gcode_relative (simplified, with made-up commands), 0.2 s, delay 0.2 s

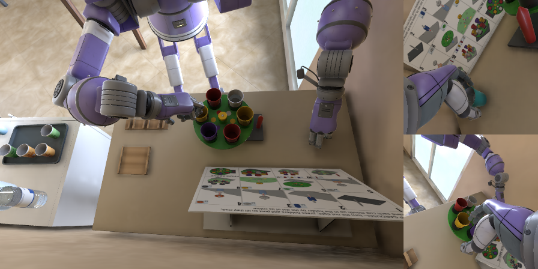R 479 -50 163, 0 0 -100, -17 99 0, 60, tips 15 9 124, 24 84 126, 6 84 125, -10 40 66. L 586 347 43, 13 27 -95, -85 52 3, 59, tips 15 -9 124, 24 -84 125, 7 -84 125, -10 -40 65. Camera 782 16 721, -39 -4 -92, 20 97 -13

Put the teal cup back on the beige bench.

T2 G91 G1 X-14.2 Y-9.3 Z38.5 A0.0 B0.0 C0.4 S60.2
